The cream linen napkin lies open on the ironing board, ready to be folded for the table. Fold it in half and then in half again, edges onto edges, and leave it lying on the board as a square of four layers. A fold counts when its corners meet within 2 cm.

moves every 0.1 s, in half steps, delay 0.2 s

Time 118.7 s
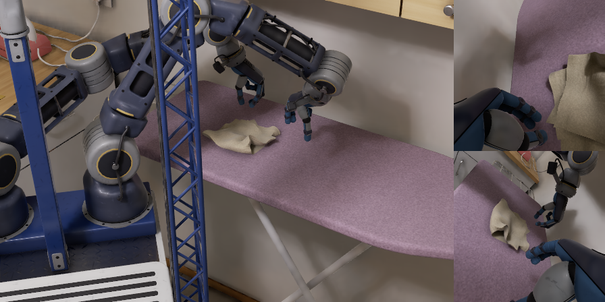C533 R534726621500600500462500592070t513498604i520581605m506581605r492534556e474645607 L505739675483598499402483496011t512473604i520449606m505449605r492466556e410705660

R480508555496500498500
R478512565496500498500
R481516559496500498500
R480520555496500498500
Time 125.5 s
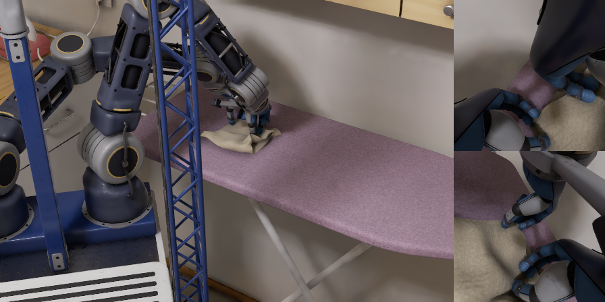C533 R509750653499600497529503596018t513524604i519555605m505556605r492534555e457639614 L499750674497600496436495423025t513480604i520443605m505442605r492466556e401700664

R498504495t500496500i501505500 L501502503t504467485i498515495m499516494
R497504492500500500500t500494501i501509501m501508501 L502500501499500502500t504473486i498515495m499514494
R497504492t500495501i501509501m501508501 Lt502485492m500508497r500500498
R495504491500500500500t500492501i501512501m501511501 Lt501492497i499509498m500503500r500500498
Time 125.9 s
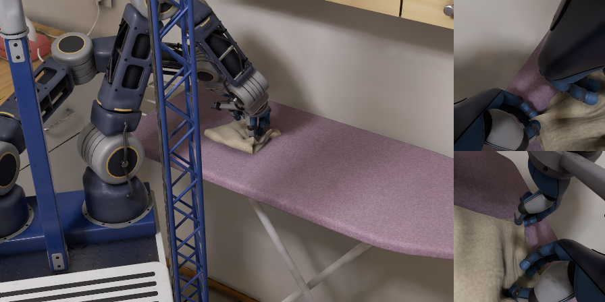C533 R509750652500600498529502596027t513519604i520558605m505559604r492534555e457639614 L499751675496600495437493423000t514456597i519449603m504456600r492466553e401700664

R495504491t500492500i501512501m500510501 L500500500t500499501i499507499m500499502r500500498
R497504492t500491500i500513500m500510501 Lt500503503i500505500m500498503r500500498
R497504492500498500500t500489500i500513500m500510501 Lt499504503m500497502r500500498
R497504492t500487500i500513500m500511501 Lt499506504i500503500m500498502r500500498
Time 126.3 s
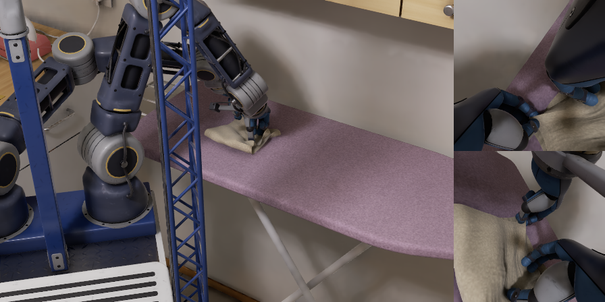C533 R509750651500600498529502596036t513517604i520565605m506566605r492534555e457639613 L499751675496600495437493423000t514458599i519450604m505455602r492466551e402700664

R495504491500500500500t500485499i500512499m500511500 Lt499506503i500502500m500498502r500499498
R495504491t500484499i500511499m500512500 Lt500505502i500501500m501498501
R496504489t500483499i501509499m499511500 Lt500504501r500499500
R497504492t500483498i501508499m499512500 Lt500503501r500500502
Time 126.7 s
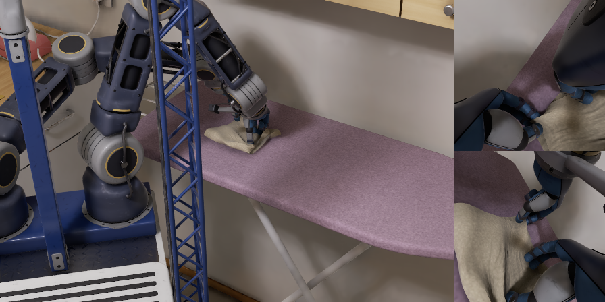C533 R509750650500600499529501596055t513508604i520578604m505573604r492534555e457639613 L499751675496600495437494423000t513464602i520451605m505453604r492465548e402700664

R498504490502500501500t500484498i500501500 Li500499500m500499501r500500503
R496504489t500481497i500497501m500514500 Lt500502501r500501503
R495504487t501483497i500495501 Lt500502501r500501503
Rt501482497i500499501m500512500 Li500499501
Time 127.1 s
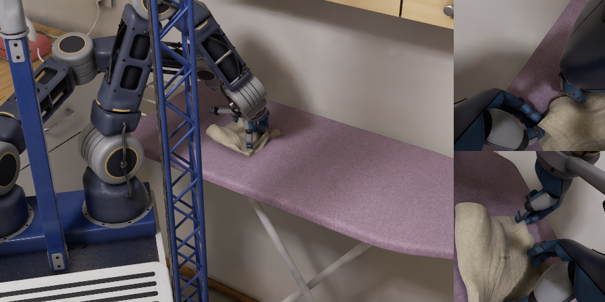C533 R508751649500600500529500596068t512501604i520582604m505580604r492534555e457639612 L499751675496600495437494423003t513467603i519451604m505452605r492465551e402700664

R497502488t501484497
R497502488t500486496i499505501m500498501 Lr500500501
R496502489t500492497i499504500m500494501
R498502490i499505499m500496501 Lr500500501
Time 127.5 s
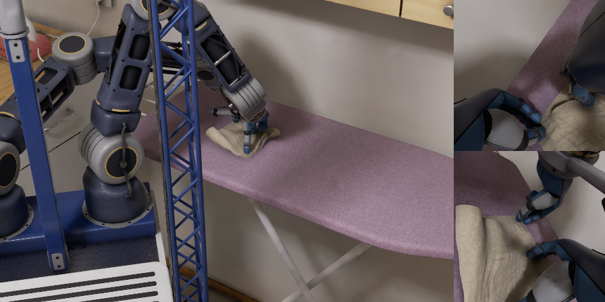C533 R508751647500600500529500596081t513485601i520583605m505591605r492534555e457638611 L499751675496600495437494423004t513469604i519451605m505452605r492466553e402700664

R498502490t499506502
R498502490t499507503m500498500
R498502490t500507503m500498500
R496502489m500499500
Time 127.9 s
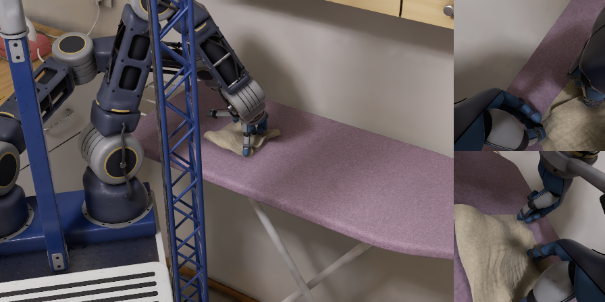C533 R507751646500600500529500596081t513486602i520586605m505589605r492534555e457638611 L499751675496600495437494423005t513469604i519451605m505452605r492466554e402700664

Ri500502499m500500501
Rm500500501
Ri500502499
hold
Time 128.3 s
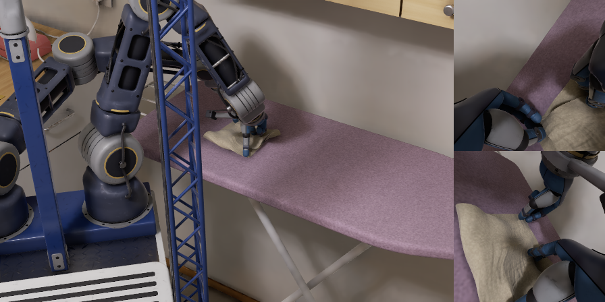C533 R507751645500600500529500596081t513489603i520588605m505591605r492534555e456638611 L499751675496600495437494423005t513469604i519451605m505452605r492466554e402700664

Ri501503499m500498501 L499502497
R499494497495500502500 L499496497
R499486497489500504500 L499490497
R501474498489500504500m501497500 L498478499500502500500
R503462499493498501500t500501500i500499500m500499500 L500468500500506500500
R509452495497492501500t500508502i499496501m500496500r500500499 L502460501499516502500t500507500i501495500m500494500r500500502
